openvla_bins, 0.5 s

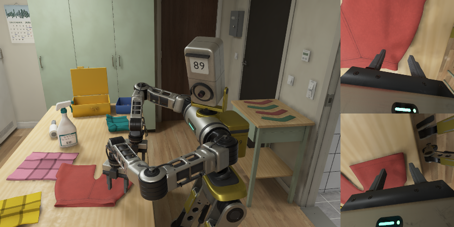R -172 244 1278, -6 93 37, 100 6 1, 62. L -223 317 1098, -6 93 37, 97 14 -20, 62. Base. Camera 746, 1 -93 -37

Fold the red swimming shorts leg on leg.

128 141 133 129 129 126 144 128 141 133 128 129 127 143 128 128 128
